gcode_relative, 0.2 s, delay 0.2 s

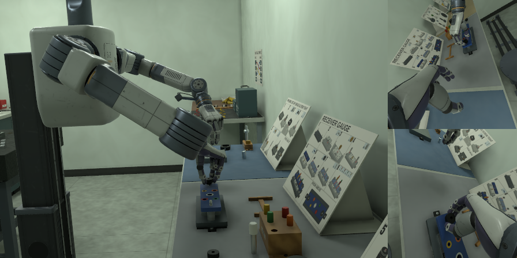R 400 104 83, -1 0 -100, 70 71 0, 20, tips 17 28 124, 24 64 125, 6 63 125, -10 43 56, -22 41 51. L 410 387 163, 0 0 -100, -43 90 0, 68, tips 15 -5 124, 23 -88 125, 6 -88 125, -10 -40 65, -22 -39 59. Base. Camera 394 -1227 475, -3 99 -16, 100 2 -5

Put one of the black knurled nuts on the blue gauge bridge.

T1 G91 G1 X0.5 Y0.5 Z0.0 A0.0 B0.0 C-21.9 S5.9
T1 M100 (thumb) -1.0 -0.6 0.0
T2 G91 G1 X0.0 Y0.0 Z0.0 A0.0 B0.0 C0.0 S67.7
